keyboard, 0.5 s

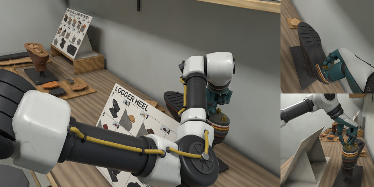R 252 421 742, 1 100 -1, 41 0 91, 10, tips 16 33 123, 24 60 125, 6 58 125, -9 41 58, -21 40 52. Base. Camera 658, 2 44 90, 100 -4 0

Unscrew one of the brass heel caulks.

> d1 r1 q42 x10 thumb -1 -1 0 middle 0 -1 0 ring 0 1 -1 little 0 1 -1
